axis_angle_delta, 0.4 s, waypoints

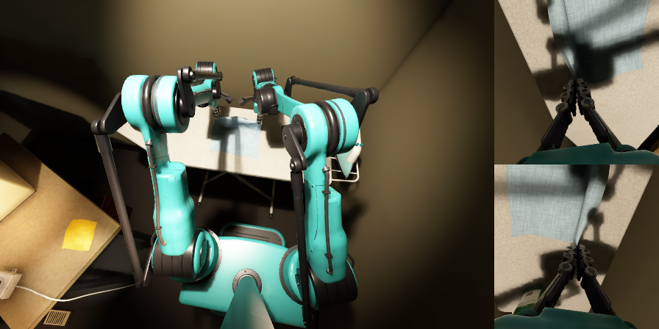R 630 45 960, 8 0 -100, 100 -1 8, 2. L 634 248 960, 8 0 -100, -100 0 -8, 2. Camera 38 11 1699, 44 7 -90, 16 -99 0

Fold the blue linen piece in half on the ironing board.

right position: -8.3 -0.2 -1.1; rotation: 0.00 -1.00 -0.06 3.5; gripper: 0.0
left position: -8.5 -0.1 -1.1; rotation: 0.01 -1.00 -0.01 3.5; gripper: 0.0
